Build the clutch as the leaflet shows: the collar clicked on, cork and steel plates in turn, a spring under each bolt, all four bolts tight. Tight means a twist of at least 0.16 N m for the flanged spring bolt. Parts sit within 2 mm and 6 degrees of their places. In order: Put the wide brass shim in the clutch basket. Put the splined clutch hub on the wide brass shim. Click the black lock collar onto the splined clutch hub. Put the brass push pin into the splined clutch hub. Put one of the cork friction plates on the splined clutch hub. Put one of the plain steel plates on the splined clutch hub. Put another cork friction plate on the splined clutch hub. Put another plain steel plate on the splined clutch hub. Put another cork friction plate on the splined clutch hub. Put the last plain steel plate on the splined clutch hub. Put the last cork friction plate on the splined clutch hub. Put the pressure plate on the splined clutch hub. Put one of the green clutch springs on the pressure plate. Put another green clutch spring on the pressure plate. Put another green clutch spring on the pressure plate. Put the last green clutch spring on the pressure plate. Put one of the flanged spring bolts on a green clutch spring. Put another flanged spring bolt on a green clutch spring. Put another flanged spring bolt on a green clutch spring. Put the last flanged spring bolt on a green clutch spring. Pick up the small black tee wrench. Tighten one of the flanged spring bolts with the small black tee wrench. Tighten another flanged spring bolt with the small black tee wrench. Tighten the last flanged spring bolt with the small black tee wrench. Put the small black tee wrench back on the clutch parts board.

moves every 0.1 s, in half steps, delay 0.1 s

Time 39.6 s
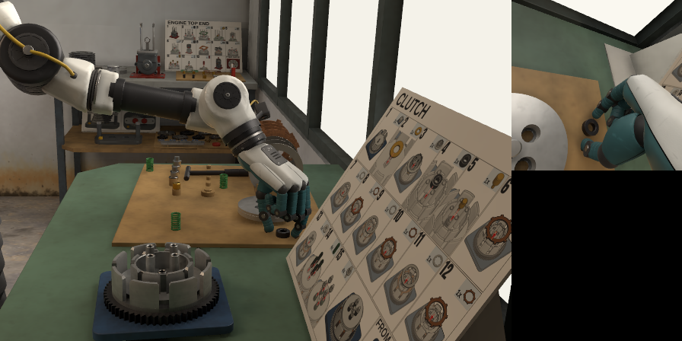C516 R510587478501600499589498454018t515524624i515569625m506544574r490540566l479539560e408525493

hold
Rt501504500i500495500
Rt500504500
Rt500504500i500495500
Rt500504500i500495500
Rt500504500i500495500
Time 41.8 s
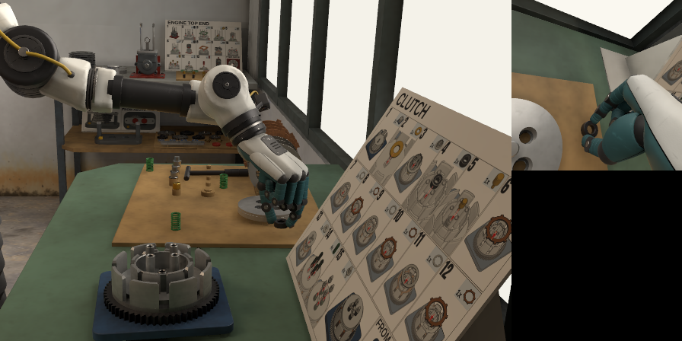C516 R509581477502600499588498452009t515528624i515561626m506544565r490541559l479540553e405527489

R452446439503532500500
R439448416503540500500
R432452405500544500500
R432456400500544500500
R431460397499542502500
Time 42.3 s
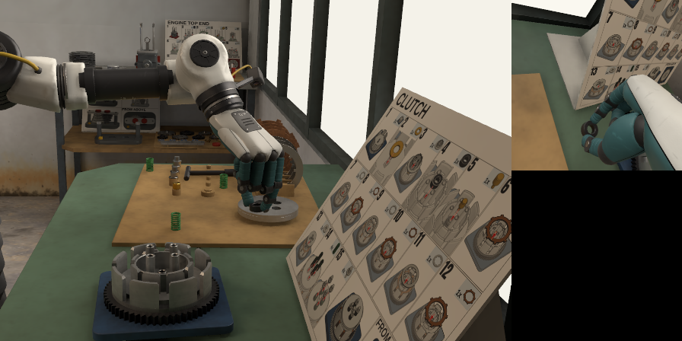C516 R496569458503600500569498427009t515529624i515561626m506544565r490541559l479540553e395526467

R431466394500540503500
R428472392499542504500
R430482396499544504500
R432490405500546503500
R441500420500544500500
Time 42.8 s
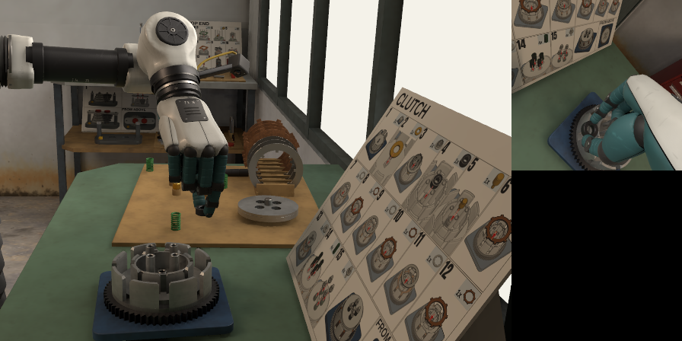C516 R479563431501600499537499407009t515529624i515561626m506544565r490541559l479540553e387509443

R455506441500536500500
R470516464499524502500
R484522482499512502500
R492522497
hold
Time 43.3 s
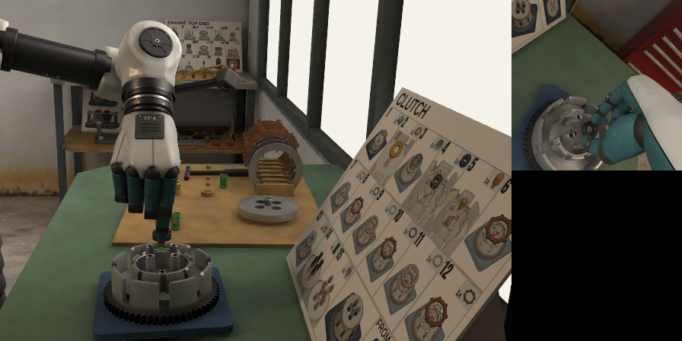C516 R470568420500600499515499401009t515529624i515561626m506544565r490541559l479540553e385507440

R498500503
R499496502498500499500
hold
hold
hold
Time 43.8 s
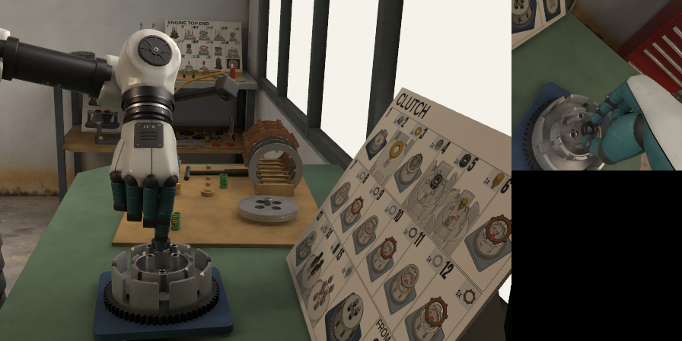C516 R470569420501600498515498401009t515529624i515561626m506544565r490541559l479540553e385508441

R499500502500496500500
R500506500499494502500
R500508500499494502500
R502508501
R500506500
R499508502
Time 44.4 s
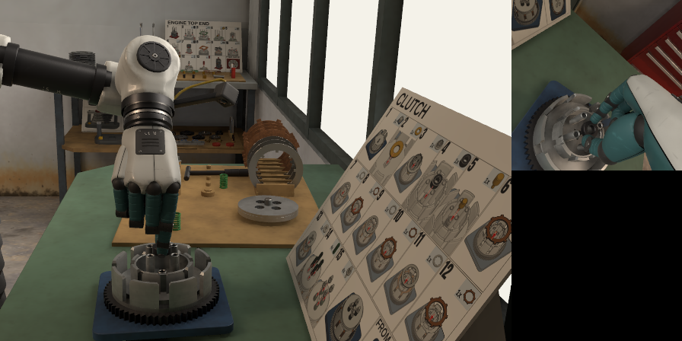C516 R471571420500600498518498402009t515529624i515561626m506544565r490541559l479540553e385510442

R498508503
R498506503
R499506502
R499508502
R499508502
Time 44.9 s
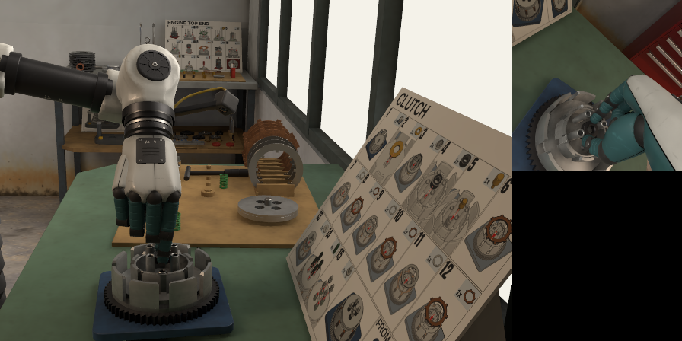C516 R471574420500600498519498402009t515529624i515561626m506544565r490541559l479540553e385513444

R497508500
R497506500
R498504503
R498504503
R499504502
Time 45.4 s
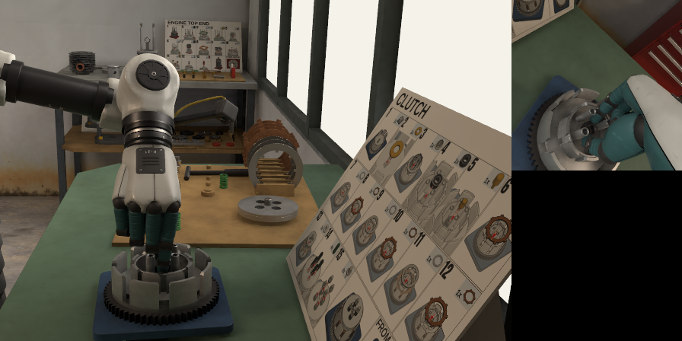C516 R471577420500600498519498402009t515529624i515561626m506544565r490541559l479540553e384515446

R499504502
R499506502
R499506502
R499504502
R498502503
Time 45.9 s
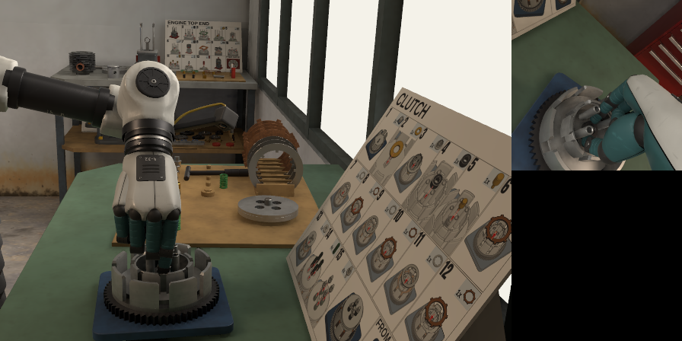C516 R471579420500600498519498402009t515529624i515561626m506544565r490541559l479540553e385517448

hold
hold
R499496502t499509498i501492498r499501499l500501499
hold
hold
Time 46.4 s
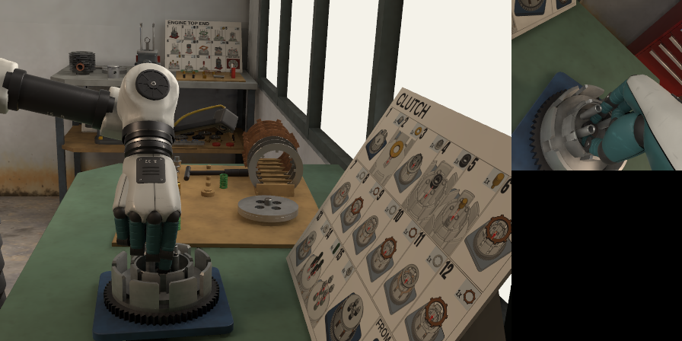C516 R471579420500600498519498402009t515529624i515561626m506544565r490541558l478541553e385517448

hold
hold
hold
R499496502500500503500
R499496502501500506500t502508498
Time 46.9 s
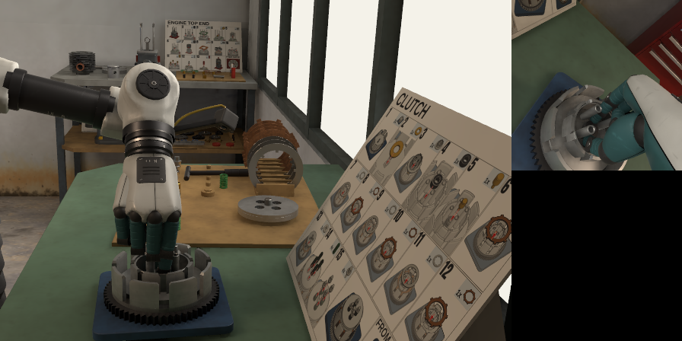C516 R471579420499600498518498402008t514529624i515561626m506544565r490542558l478541553e385517448

R499498502498500509500
R502498501497500513500
R500498503496500515500
R500498503496500512500
hold
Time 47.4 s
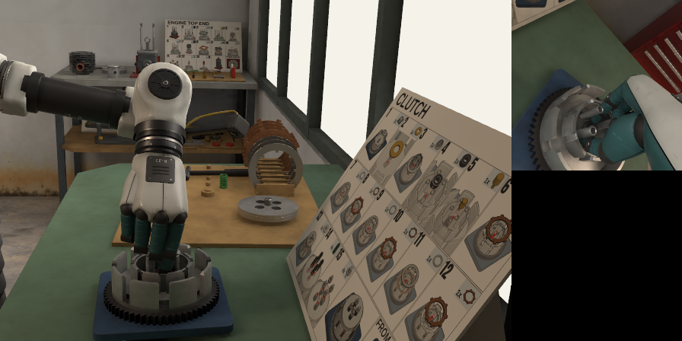C516 R471579420489599496519498402008t515529624i515561626m506544565r490542558l478541553e390520454

R499500502500500503500
R499502502
R499504502
hold
hold
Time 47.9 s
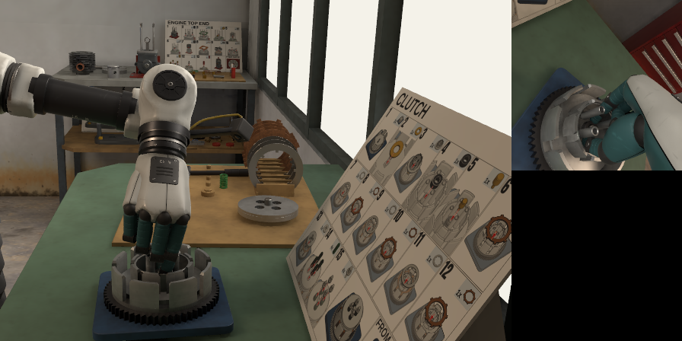C516 R471579420488599496519498402009t515529624i515560626m506544565r490542558l478541553e391520456

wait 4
Rt500504499i500496499
Rt500501500i500501500
Rt500498500i500502500
R498502503t500496500i499505500
Rt500493500i499510500m500500502r500500502l500500502
R496500502t500492500i499511500m500499505r500499504
R496488502t500491500i499513500m500500504l501498503
R497474500t501489500i499514500m500501504r500500504l501498503
R498462499t501487501i499514501m500501503r500501503l500499502
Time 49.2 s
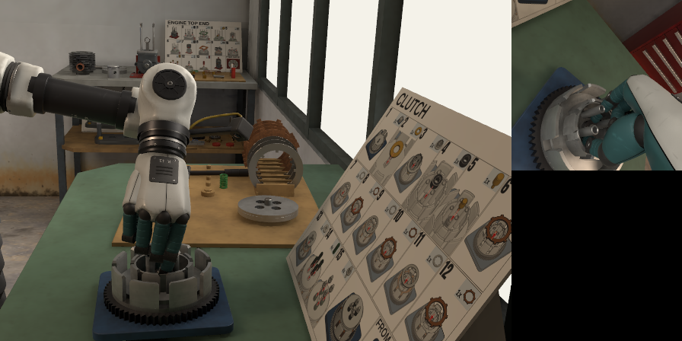C516 R471578420488599496519499402011t515527623i516563624m506544569r490541561l478540555e391519454

R498460503i500511501r500500502l500500502
R499458504t500505500i500499500m500499503r500499503l500500503
R498458512t501525495i502478495m500499500r500499500l501500501
R501462531498498499500t503541486i505461486m500500497r500500497l501500498
R501470560498494499500t500501500i500500501m500500501r500500501l501500501
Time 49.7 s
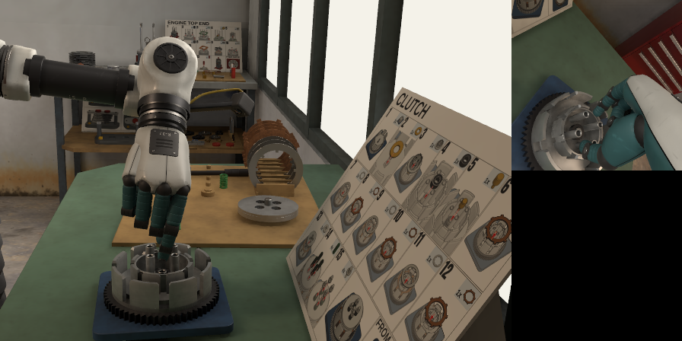C516 R471569421488599496519498402005t516532622i516562623m507543572r490540565l478539558e390515449

R502478591498492499500t499485504
R503486615498490496500i497516505r500500502l500500502
R502492626499490494500r500500501l500500501
R497498633501490493500
R492504632502490491500
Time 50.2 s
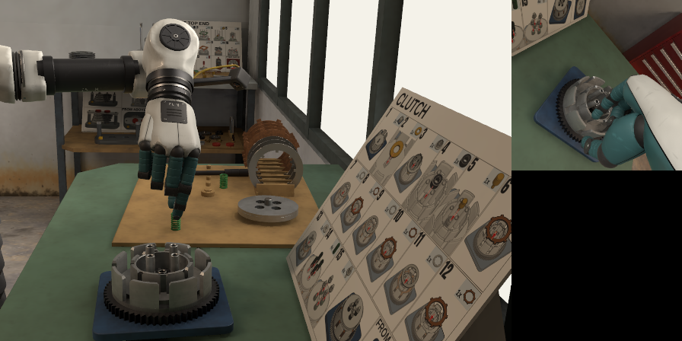C516 R472565447492599494526496404015t515525624i516568625m507544574r490540566l479539559e389527461

R489512632502490491500
R486516630503492492500
R483518627505492494500
R480520628504494495500
R479518626504494495500
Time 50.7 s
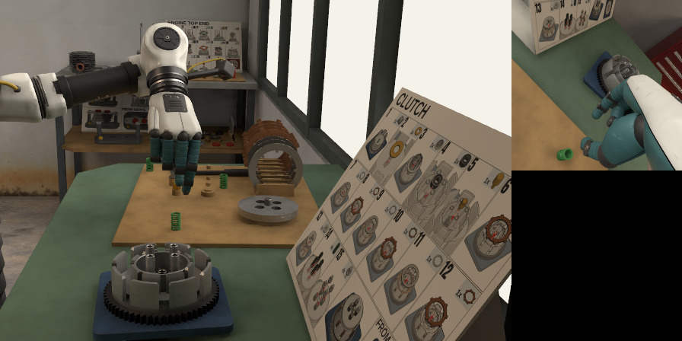C516 R470569481499600496534496406016t515525624i515568626m507544574r490540566l479539560e385541488

R475516628504496498500
R474514625506496499500
R475512621
R477508609503498500500
R480508589502498501500
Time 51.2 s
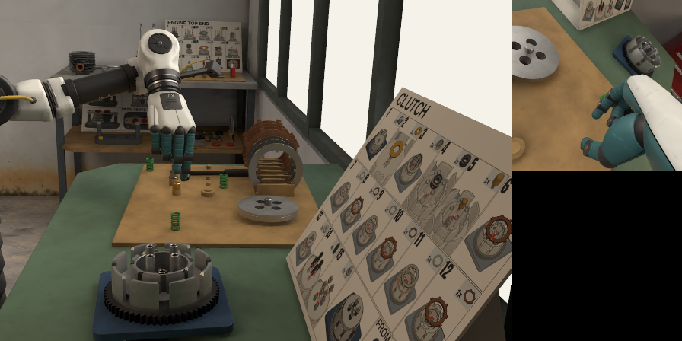C516 R464574513501600499537499407016t515525624i515568626m507544574r490540566l479539560e379544516

R483510566502498501500
R489518537
R493522515
R498516503
hold
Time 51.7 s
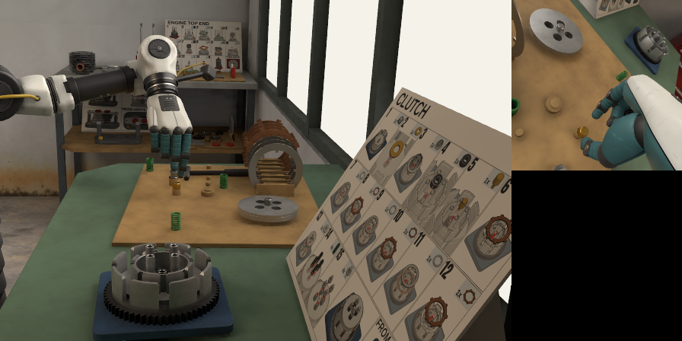C516 R461578525500600499538499407016t515525624i515568626m507544574r490540566l479539560e377544523

hold
R497496500
hold
R496504499
R495514496502498501500
R495522496
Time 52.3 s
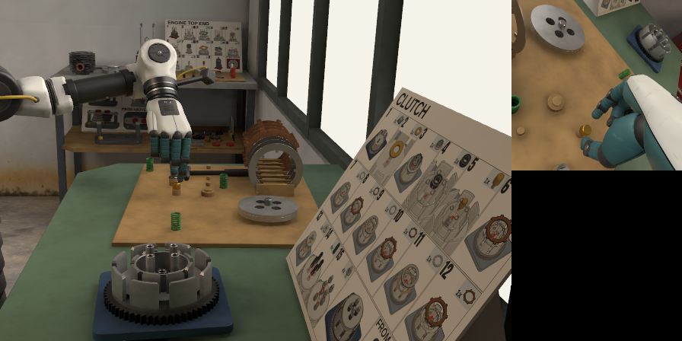C516 R461580525500600500538500407016t515525624i515568626m507544574r490540566l479539560e376544522

R497522498
R496516499
R497506500
hold
hold
